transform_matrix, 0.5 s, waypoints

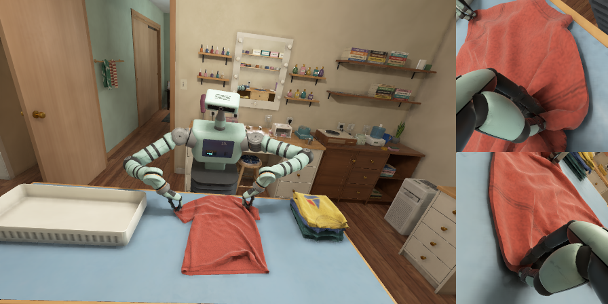R 465 -207 826, 0 0 -100, 13 99 0, 0, tips 13 38 102, 17 49 105, 4 46 104. L 422 171 828, -2 20 -98, -11 97 21, 0, tips 13 -36 103, 18 -46 106, 4 -45 104. Base. Camera 1281 -91 1514, -91 12 -41, 8 99 11
right matrix: -0.991 0.134 -0.003 0.465 0.134 0.991 0.002 -0.207 0.003 0.001 -1.000 0.826; gripper: 0.000; thumb: 0.013 0.038 0.102; index: 0.017 0.049 0.105; middle: 0.004 0.046 0.104
left matrix: -0.994 -0.106 -0.024 0.422 -0.108 0.973 0.204 0.171 0.002 0.205 -0.979 0.828; gripper: 0.000; thumb: 0.013 -0.036 0.103; index: 0.018 -0.046 0.106; middle: 0.004 -0.045 0.104
base: 0.000 0.000 0.000

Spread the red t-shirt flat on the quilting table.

right matrix: -0.991 0.134 -0.003 0.465 0.134 0.991 0.001 -0.206 0.003 0.001 -1.000 0.826; thumb: 0.015 0.048 0.097; index: 0.017 0.038 0.101; middle: 0.003 0.045 0.103
left matrix: -0.994 -0.105 -0.024 0.422 -0.108 0.980 0.170 0.174 0.005 0.172 -0.985 0.831; gripper: 0.028; thumb: 0.013 -0.017 0.105; index: 0.018 -0.061 0.105; middle: 0.003 -0.061 0.106
